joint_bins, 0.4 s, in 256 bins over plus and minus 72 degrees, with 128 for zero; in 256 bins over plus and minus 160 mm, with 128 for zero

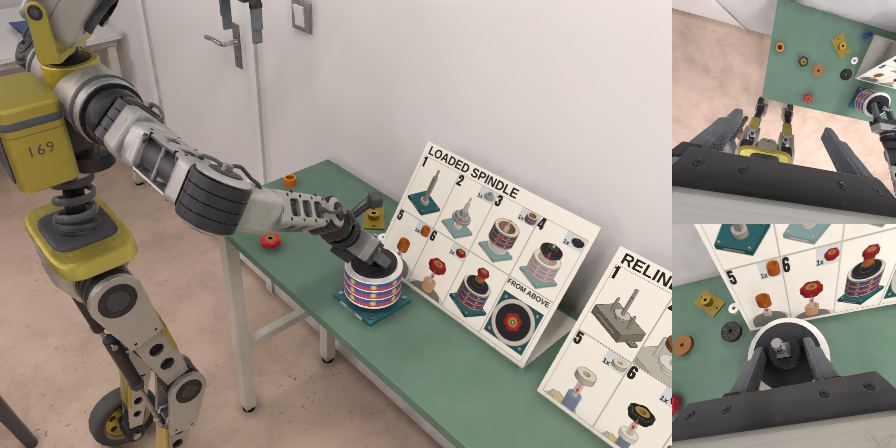R joints 42 97 -76 113 50 -21 -138, 408 -454 124, 64 3 -76, 4 -100 0, 53. L joints 129 7 -95 73 -53 101 -112, 403 -12 471, 0 0 -100, 0 -100 0, 110. Torso joints 472. Base. Camera -264 -1153 893, 51 63 -58, 78 -63 0

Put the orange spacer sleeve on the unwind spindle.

128 137 141 135 152 120 111 124 128 128 128 128 128 128 128 255 128 128 128 128
